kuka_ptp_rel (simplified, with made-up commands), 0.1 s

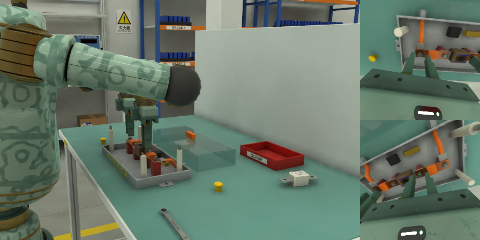R joints 86 23 -89 112 113 -111 -46, 406 -50 84, 0 0 -100, -16 -99 0, 26. L joints 72 31 -72 117 117 -129 -62, 407 105 84, -1 0 -100, -15 -99 0, 26. Torso joints 284. Base. Camera 23 -1006 392, 45 86 -22, 89 -46 0

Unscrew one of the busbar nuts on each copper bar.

R: PTP_REL {A1 1.51, A2 -0.02, A3 -1.75, A4 0.15, A5 -0.23, A6 2.20, A7 12.26}
L: PTP_REL {A1 -1.25, A2 -0.38, A3 1.30, A4 0.10, A5 0.62, A6 -2.01, A7 -11.81}
